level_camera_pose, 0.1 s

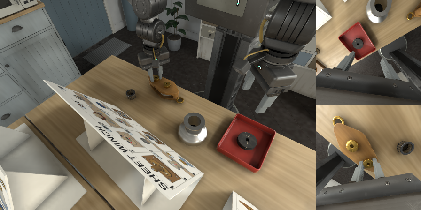R -47 489 549, 0 100 0, -93 0 -35, 26. L 234 372 314, 0 100 0, -9 -1 100, 76. Base. Camera 546, -6 78 63, 100 8 0
R488622387500600500407500465026 L558593329500600500491499600076 B500500500

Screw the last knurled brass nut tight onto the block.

R488623387500600500402500481000 L558593328
